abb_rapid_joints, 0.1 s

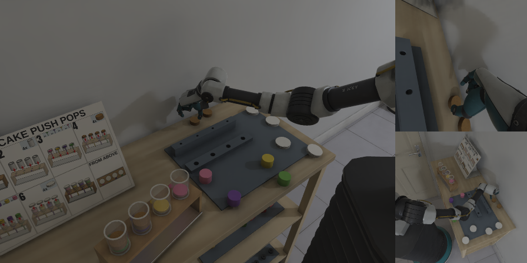R joints 29 35 58 21 -55 -7, 525 -588 61, -8 -20 -98, 97 -23 -3, 37, tips 15 11 124, 15 82 125, 6 44 74, -10 40 66, -21 39 60. Torso joints 459. Base. Camera 484 382 803, 1 -76 -65, -100 -2 1
MoveAbsJ [29.1,34.8,57.6,21.2,-55.1,-6.5], vmax, fine, tool0;
g_MoveTo 36.7;
Set_thumb [15.0,11.1,124.4];
Set_index [15.0,82.2,125.2];
Set_middle [5.9,43.5,74.4];
Set_ring [-9.9,40.0,66.2];
Set_little [-21.1,39.4,59.7];
Set_torso [459.4];
Set_base [0.0,0.0,0.0];

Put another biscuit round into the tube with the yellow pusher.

MoveAbsJ [29.1,35.7,52.2,21.8,-49.7,-7.0], vmax, fine, tool0;
g_MoveTo 36.6;
Set_thumb [15.0,11.2,124.4];
Set_index [15.0,82.3,125.2];
Set_middle [5.9,43.6,73.7];
Set_ring [-9.9,40.0,65.7];
Set_little [-21.0,39.4,59.7];
Set_base [-0.1,-0.2,0.0];
